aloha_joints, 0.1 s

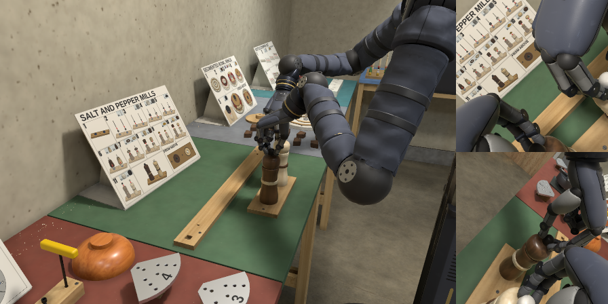R joints 42 35 -65 107 72 -64 -35, 405 -30 178, 0 -1 -100, -5 100 -1, 12, tips 13 32 125, 24 59 126, 6 59 125, -10 41 62, -21 39 56. L joints 11 28 -47 128 1 -87 46, 399 91 178, 0 1 -100, -99 15 0, 11, tips 15 -33 124, 24 -59 126, 6 -60 125, -10 -40 61, -21 -40 55. Torso joints 884. Base. Camera 119 1014 579, 38 -84 -39, -91 -41 2
[0.184, 0.492, -0.818, 2.241, 0.017, -1.516, 0.797, 0.12, 0.015, -0.033, 0.124, 0.024, -0.059, 0.126, 0.006, -0.060, 0.125, -0.010, -0.040, 0.061, -0.021, -0.040, 0.055, 0.728, 0.602, -1.128, 1.865, 1.253, -1.114, -0.613, 0.12, 0.013, 0.032, 0.125, 0.024, 0.059, 0.126, 0.006, 0.059, 0.125, -0.010, 0.041, 0.062, -0.021, 0.039, 0.056, 0.884, 0.000, 0.000, 0.000]

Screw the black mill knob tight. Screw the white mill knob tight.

[0.283, 0.672, -0.833, 2.212, 0.411, -1.235, 0.440, 0.00, 0.017, -0.048, 0.119, 0.022, -0.050, 0.123, 0.005, -0.055, 0.122, -0.010, -0.040, 0.058, -0.021, -0.040, 0.054, 0.593, 0.620, -1.068, 2.016, 0.849, -1.085, -0.052, 0.00, 0.017, 0.046, 0.121, 0.023, 0.052, 0.123, 0.005, 0.053, 0.122, -0.010, 0.041, 0.059, -0.020, 0.040, 0.055, 0.885, 0.000, 0.000, 0.000]
